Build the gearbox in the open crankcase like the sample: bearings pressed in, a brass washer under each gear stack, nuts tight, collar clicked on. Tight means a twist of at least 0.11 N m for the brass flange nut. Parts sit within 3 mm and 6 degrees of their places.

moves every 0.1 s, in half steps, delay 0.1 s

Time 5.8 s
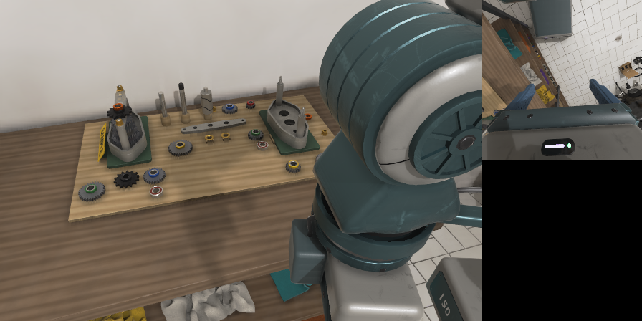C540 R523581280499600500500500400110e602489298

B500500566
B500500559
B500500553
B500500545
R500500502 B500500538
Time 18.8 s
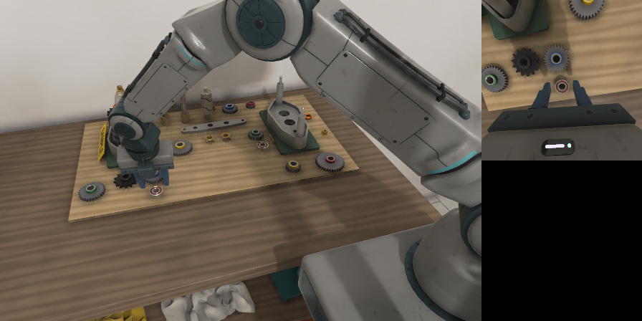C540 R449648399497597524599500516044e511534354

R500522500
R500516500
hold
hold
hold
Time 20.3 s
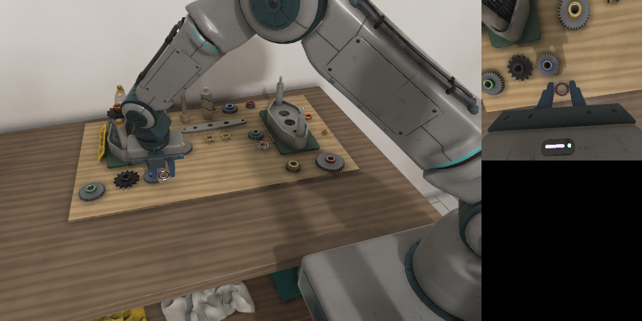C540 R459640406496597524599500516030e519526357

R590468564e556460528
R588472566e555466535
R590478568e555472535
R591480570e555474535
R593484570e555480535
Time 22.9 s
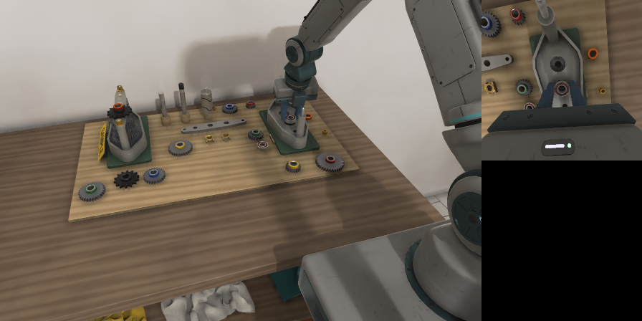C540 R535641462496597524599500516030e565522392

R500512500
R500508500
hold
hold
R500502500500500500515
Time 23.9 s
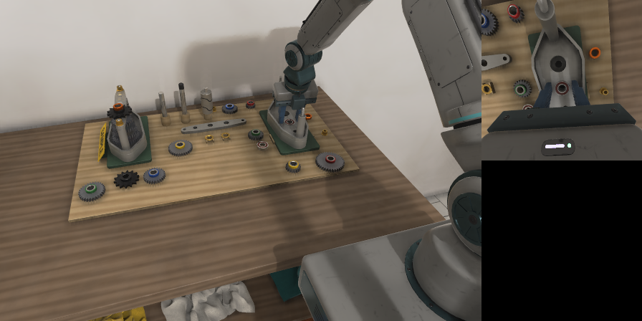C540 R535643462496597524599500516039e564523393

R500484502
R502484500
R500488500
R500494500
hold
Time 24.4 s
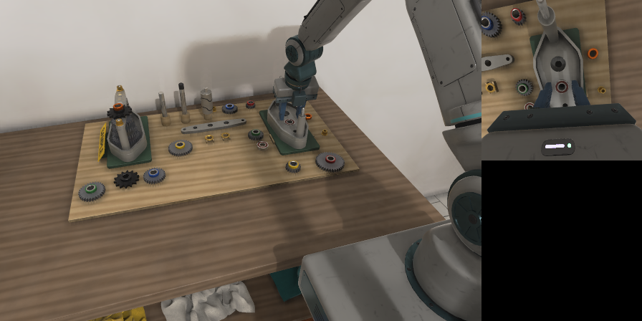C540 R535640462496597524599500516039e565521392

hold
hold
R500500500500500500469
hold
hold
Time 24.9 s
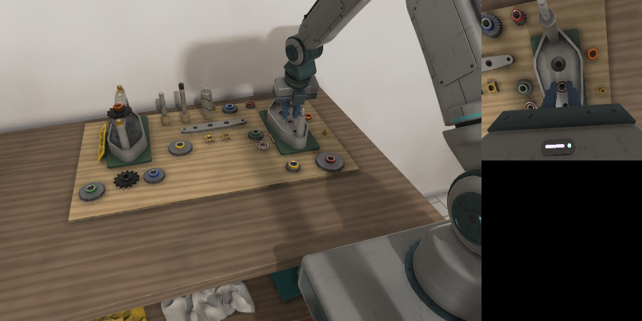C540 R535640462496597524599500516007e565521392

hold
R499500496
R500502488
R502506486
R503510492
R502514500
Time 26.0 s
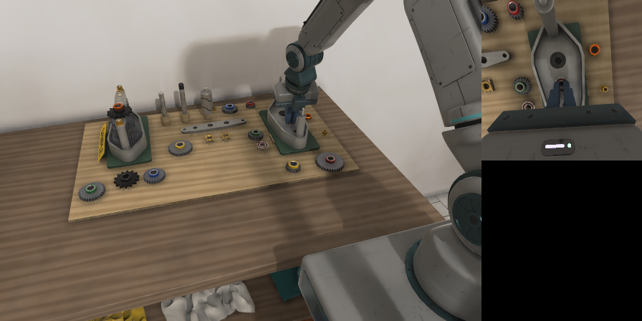C540 R536643460496597524599500516007e564522392

hold
R500514500498500500500
hold
hold
R502482500500500500537
R500452498
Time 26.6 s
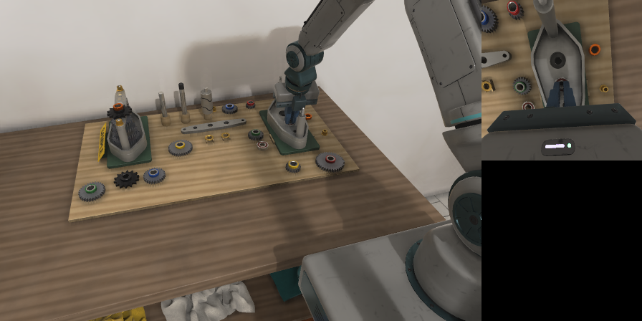C540 R536643460496597524599500516007e565522392

R493434493504506499500
R481444482506512501500
R466468472512520500500
R457490464516528502500
R450506457520532499500
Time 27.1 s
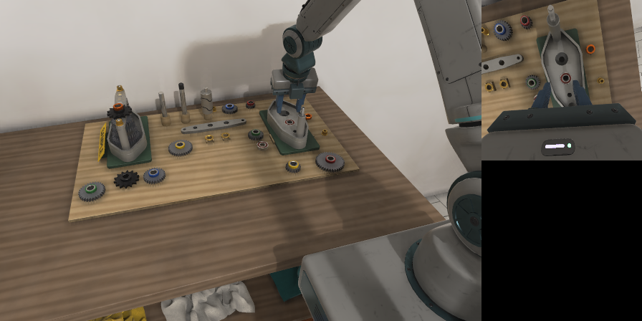C540 R531632457498595530600500506044e558514381

R447516455522534499500e376508424
R448530457522534497500e363528418
R450538459520532497500e366546420
R461546469516526496500e386554437
R475546479512518496500
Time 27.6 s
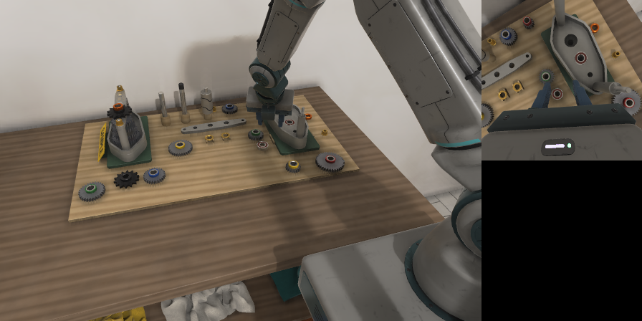C540 R518638446510589545597500477044e527521363

R488532489
R495514495
hold
R502500500500500500500
R500502500
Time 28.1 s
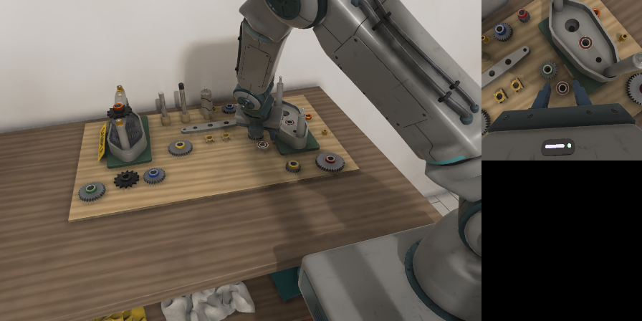C540 R516644444514587547596500472044e521525360

R500512500
R502524500
R502530502
R500528502
R500522500
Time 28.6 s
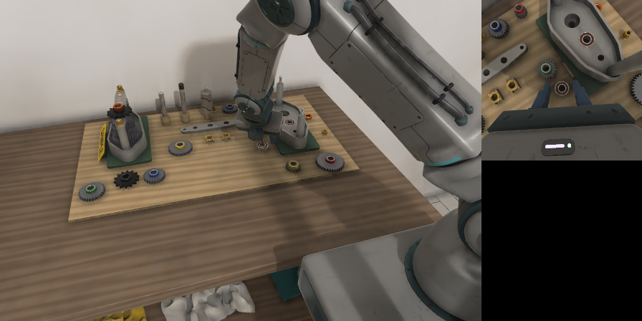C540 R516648444514587547596500472044e519529362

R500516500
hold
R500502500
hold
hold
R500500500500500500460
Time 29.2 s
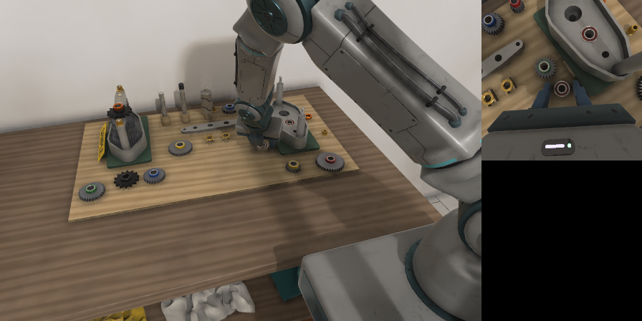C540 R516651444514587547596500472044e518531362

R502500500500500500460
R500500500500500500460
hold
R502484502
R505458505
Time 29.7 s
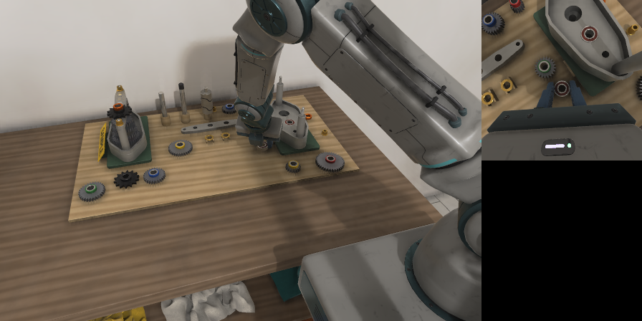C540 R516651444514587547596500472031e518530362

R513432518
R523422537
R532424558
R541436575
R546454582
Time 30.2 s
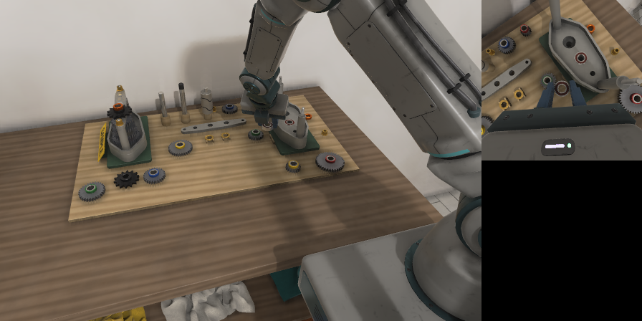C540 R521634452514587547596500472031e532519367

R547474588
R544498581
R535524566
R524542545
R514552526
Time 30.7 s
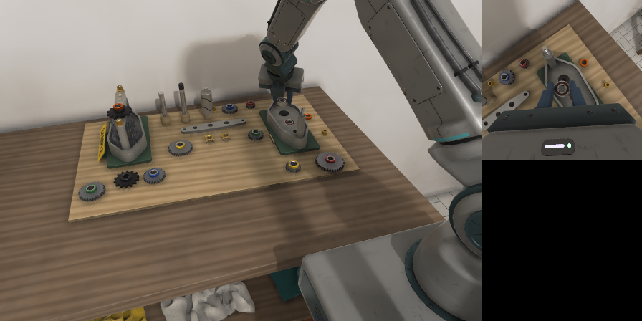C540 R532633472514587547596500472031e540524381

R506544511
hold
hold
hold
hold
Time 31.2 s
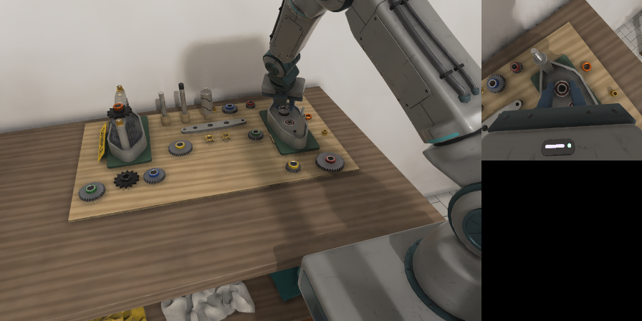C540 R533639474514587547596500472031e539528384

R500504500
R502506500
R500510500
R500512500
R500512500
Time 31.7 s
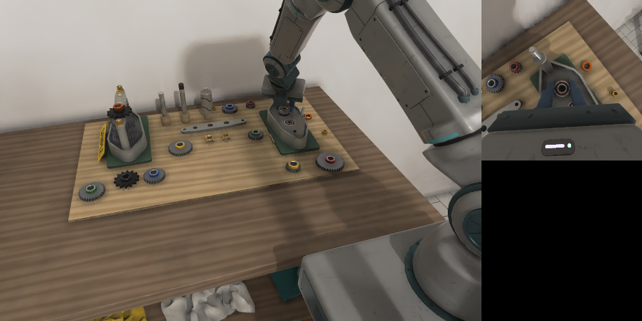C540 R533641474514587547596500472031e539529384

R502512500
hold
hold
hold
R500500500500500500515
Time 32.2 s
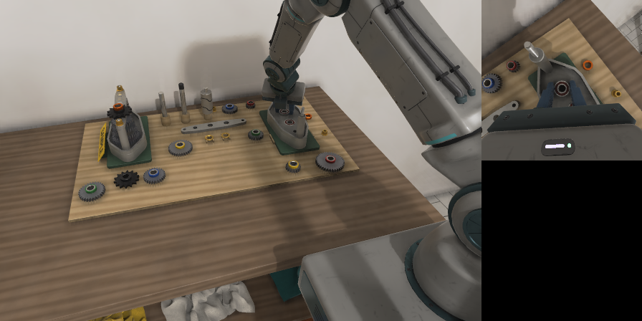C540 R533643474514587547596500472031e538530385

R500500500500500500508
hold
hold
R500496500
R500490500
R500484500
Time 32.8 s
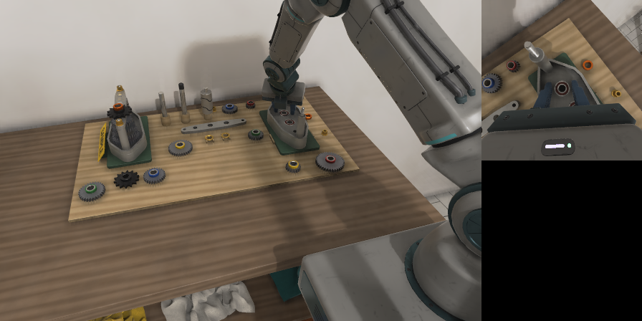C540 R533642474514587547596500472039e538529384

R502484500
R502488500
hold
hold
hold
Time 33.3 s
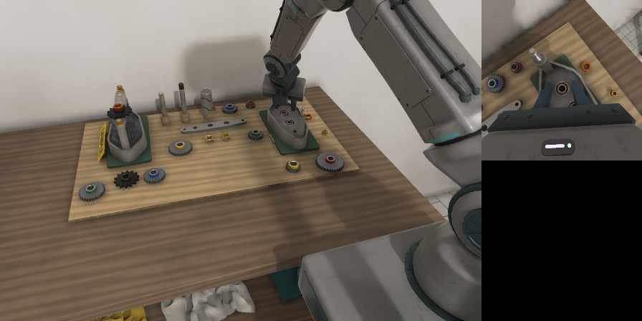C540 R533640474514587547596500472039e539528384

R500500500500500500473
hold
hold
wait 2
R498502502
R499506504
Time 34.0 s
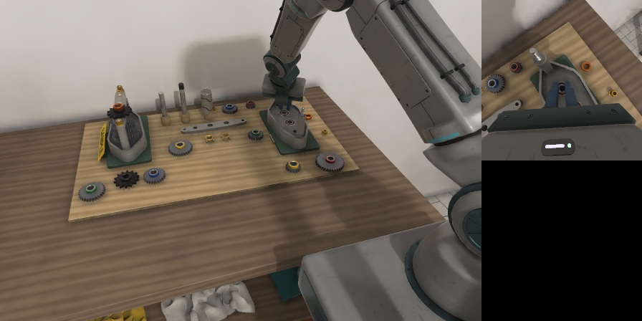C540 R533640474514587547596500472012e539528384

R500512502
R502514500
R502516500
R500514500
R500512500e488510500
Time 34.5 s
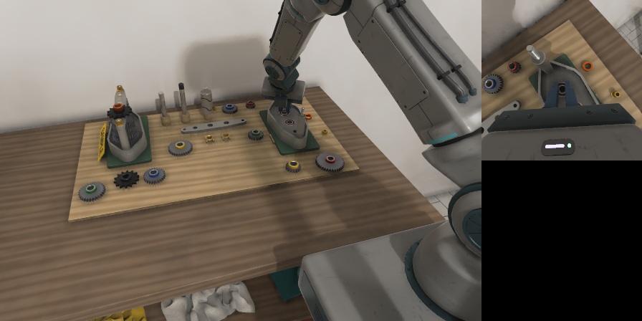C540 R533643475514587547596500472012e538530385

R500512500
hold
R500514500
hold
hold
R498486500498498500520
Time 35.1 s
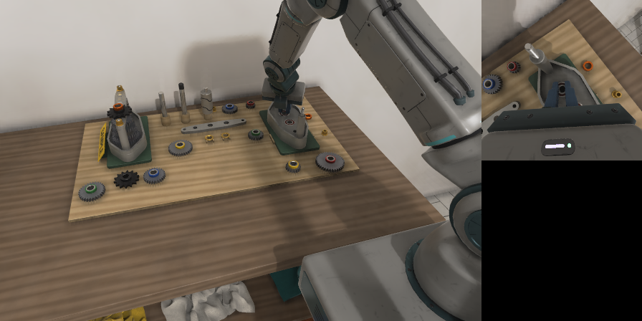C540 R533643475514587548596500472012e537531384

R490460499
R466436501502492500500
R441432498504486499500
R415440500504478499500
R401450500504476499500
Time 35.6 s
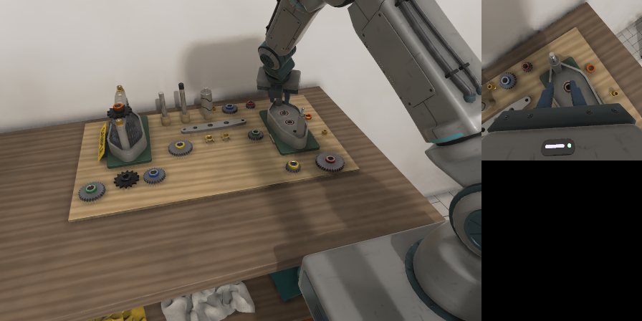C540 R525631475511586550598500479032e539524380

R396458496504474499500
R390462495504474499500
R391466497506472499500
R391470497506472499500
R389476497504472501500e477520497
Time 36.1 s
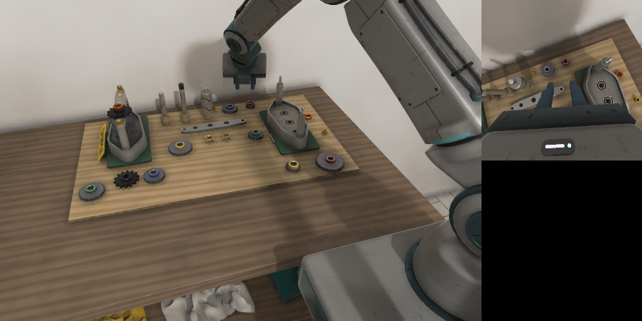C540 R498621474499584554600499502032e535525377

R386478496504472501500
R386482496504472501500
R386484496506472503500
R387488498506470503500
R386492496505470503500
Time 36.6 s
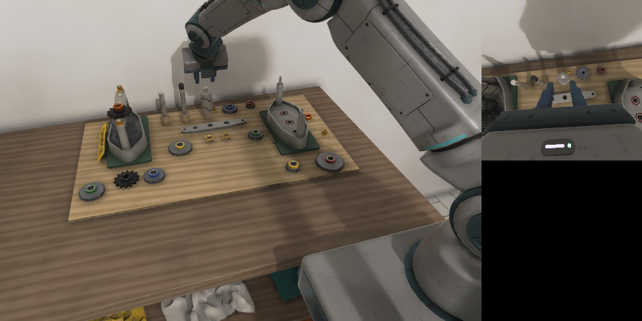C540 R469616474485582556596500526032e529533379

R388502495504472501500
R396512496505474503500
R419526495505480503500
R449530499502486502500
R478522499
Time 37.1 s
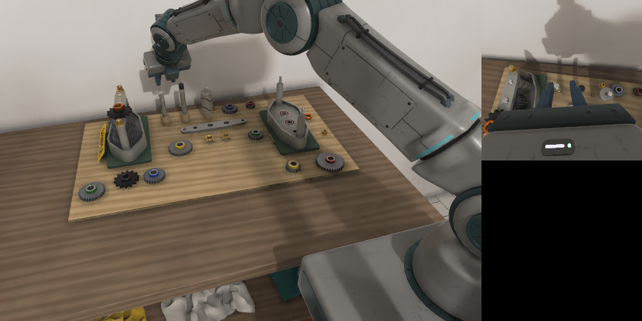C540 R444619473472580554589500546032e522548384

hold
hold
hold
R500516502
R500532502
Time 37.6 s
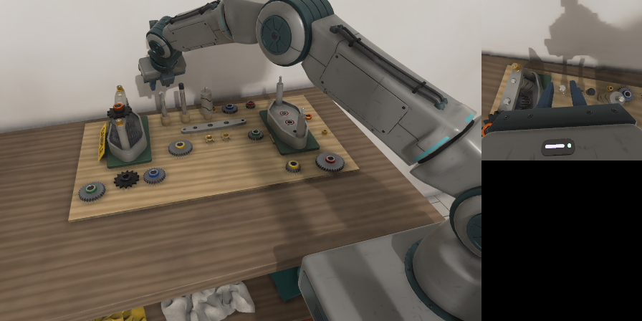C540 R442621473471579553588500548032e522550384

R500542502
R500540500
R500530500
R500522498
hold
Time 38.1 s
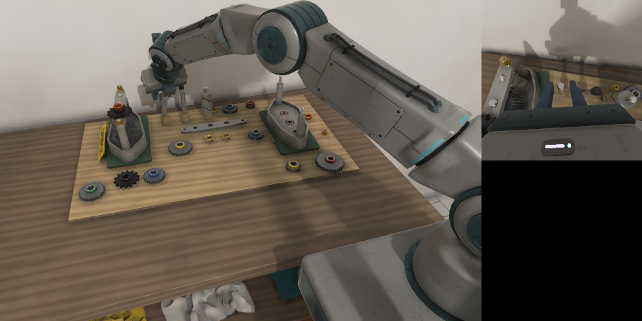C540 R442629473471580553588500548032e521554385

hold
hold
hold
R500500500500500502468
hold
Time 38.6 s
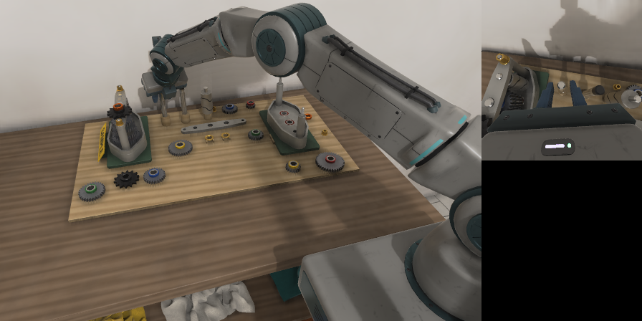C540 R442631473471579553588500548018e521554385

hold
hold
R500494500
R500468500
R500434502
R504404499
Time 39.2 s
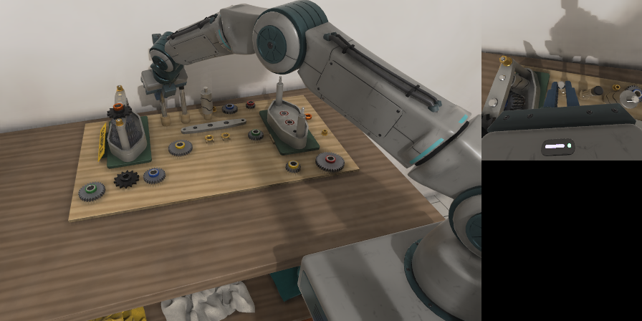C540 R442625473470579553588500548014e522551385

R510392499500502500500
R526390496500504500500
R542396496500508500500
R566412493500512500500e534416467
R583430490500516500500e539412460
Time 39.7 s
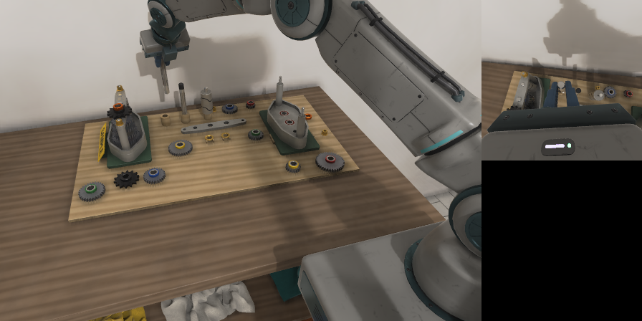C540 R448601472472579554589501545014e527539382

R599452488500518500500
R609468487500520498500
R613486488500522498500
R613496486500522500500
R613506486500522500500
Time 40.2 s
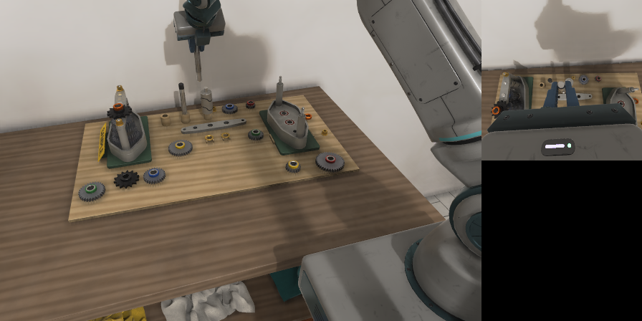C540 R477593469483579559596501527014e540515370

R615512486500522498500
R611520487500522498500
R611526487500522500500
R611534488500520500500
R609538489500520500500
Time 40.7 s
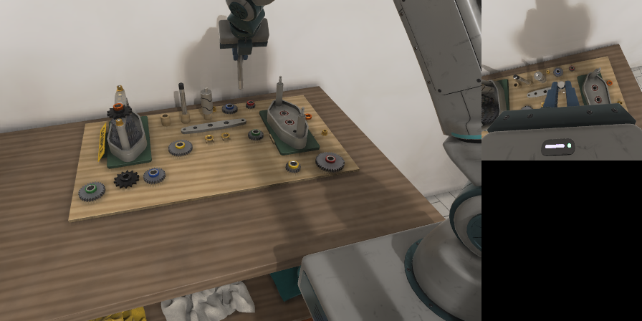C540 R503597465493579561599501511014e546508364

R606544489500520498500e496494484
R601548488500520498500e488500488
R595556489500518500500e481508495
R587564490500516500500
R566562493500512500500
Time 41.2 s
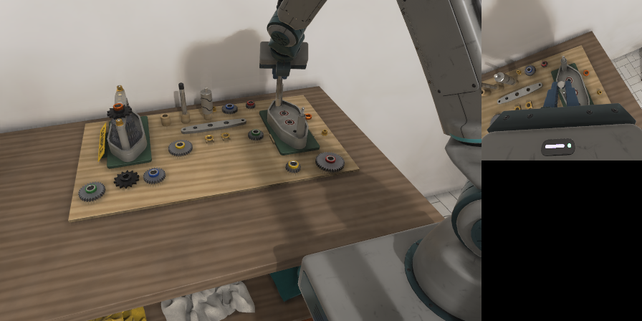C540 R531612462504579561600501493014e544508361

R537554493500508498500
R516532496
R506512497
R502500500
hold
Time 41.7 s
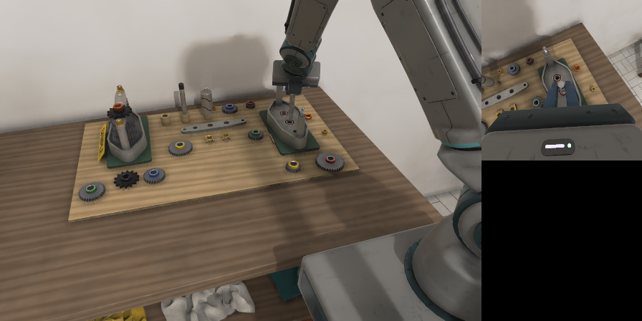C540 R536619461507579561599500489014e539511362

hold
R498502500
R500504500
R500508500
R500512500
R500516500
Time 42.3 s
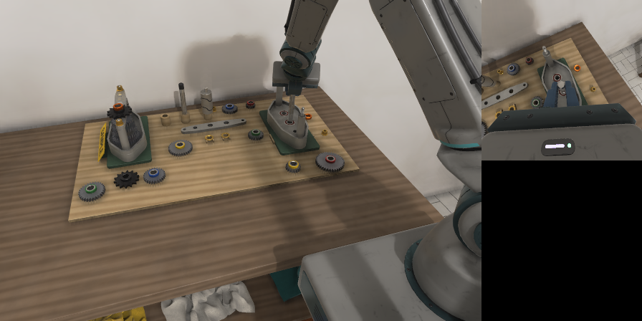C540 R536621461507579561599500489014e538513363

R500518500
R502522500
R502524500
R500520500
R500514500
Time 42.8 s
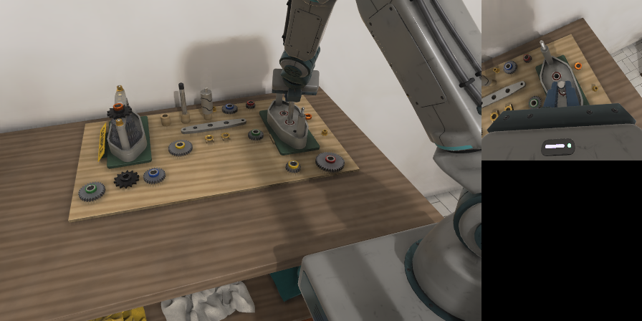C540 R536626461506579561599500489014e534516365

hold
hold
hold
R502500500500500500518
hold
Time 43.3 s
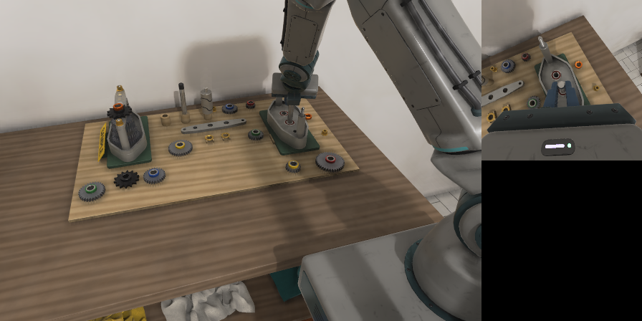C540 R536628461507579561599500489016e533517365

hold
hold
R500494500
R500468500
R496438501
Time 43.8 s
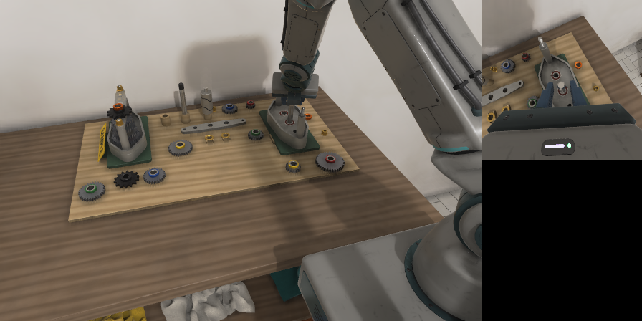C540 R536626461507579561599500489032e535516364

R482426502500498500500
R460430506498494500500
R429444512496488501500
R404454519494484501500
R388468522494482501500
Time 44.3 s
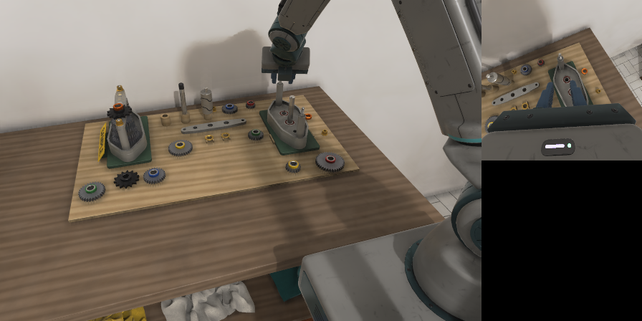C540 R526611463503580560600500495032e544508362

R384478522494482501500e492522529
R381484519494480501500
R379488519494480501500
R379492519494480501500
R384498520494482499500
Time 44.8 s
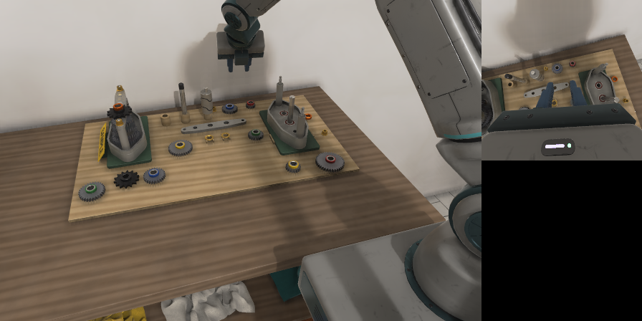C540 R493605469493584554599500513032e542516373

R384504520496482499500
R384512522496480499500
R386524522494480501500
R396534519494482501500
R421544513498488500500
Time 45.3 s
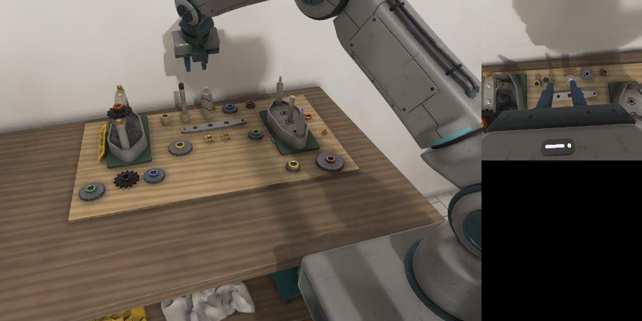C540 R464610475486587548596500529032e532537385

R448544507500492500500
R476528503
R494510503
hold
hold
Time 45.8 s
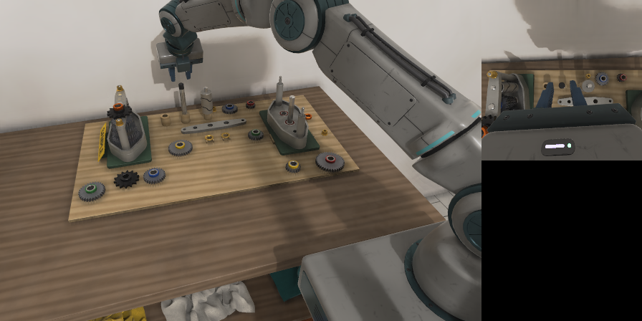C540 R457616476484587547595500532032e527545387

R499522504
R497542505
R499548504
R500534500
R502528500
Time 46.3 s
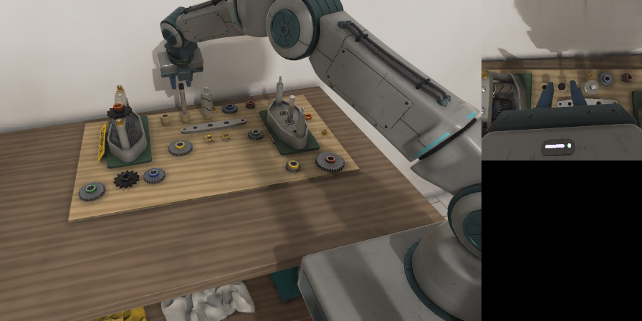C540 R457624476484587547595500532032e526549388

R500528498
R500524500
R500516500
R500508500
hold
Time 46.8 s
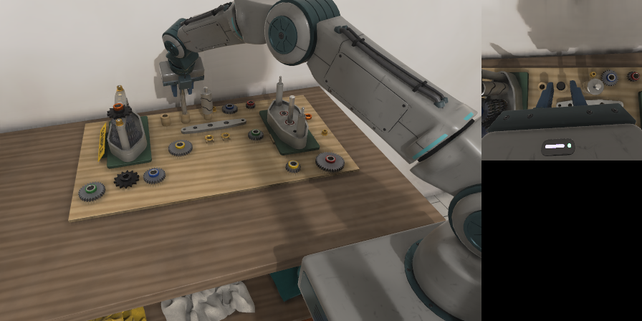C540 R457629476484587547595500532032e526552389

hold
R502498500
R502498500500500500468
hold
hold
hold
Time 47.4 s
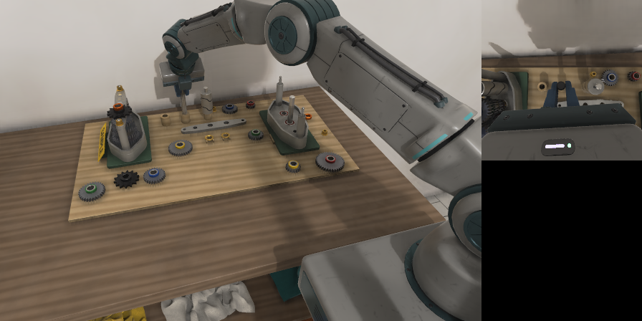C540 R457629476484587547595500532014e526552389

R500494500
R500468500
R502434502
R510404501
R522394499500502500500e520444485
R544398498500506500500e529428480
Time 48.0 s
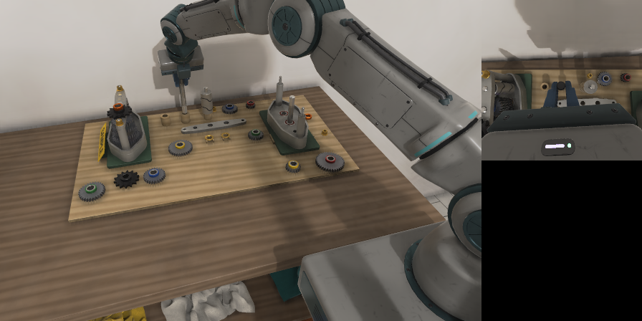C540 R458616476484587547595500532014e529544387

R566412497500510500500e539418478
R591430497500512500500e551414477
R603448498500514500500
R611466497500514500500
R612478494500514500500
